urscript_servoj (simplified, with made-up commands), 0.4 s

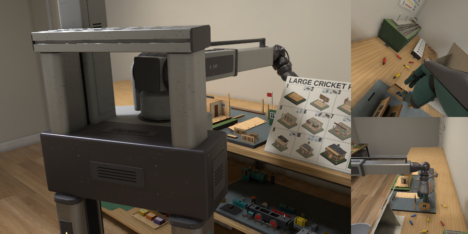R joints 13 86 298 -36 -93 100, 775 -284 116, 0 0 -100, -40 -92 0, 15, tips 15 32 122, 24 62 123, 7 63 123, -9 32 78, -18 32 70. Torso joints 715. Base. Camera -973 -523 550, 87 41 -27, 42 -91 -5
servoj([0.2287, 1.5081, 0.298, -0.6329, -1.6314, 1.7538])
rq_move(213)
set_thumb([0.015, 0.032, 0.122])
set_index([0.024, 0.062, 0.123])
set_middle([0.007, 0.063, 0.123])
set_ring([-0.009, 0.032, 0.078])
set_little([-0.018, 0.032, 0.070])
set_torso([0.715])
set_base([0.000, 0.000, 0.0000])

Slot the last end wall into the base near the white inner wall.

servoj([0.2304, 1.4993, 0.301, -0.6397, -1.6246, 1.7570])
set_thumb([0.016, 0.032, 0.122])
set_index([0.024, 0.062, 0.122])
set_middle([0.006, 0.062, 0.122])
set_ring([-0.009, 0.032, 0.077])
set_little([-0.018, 0.033, 0.070])
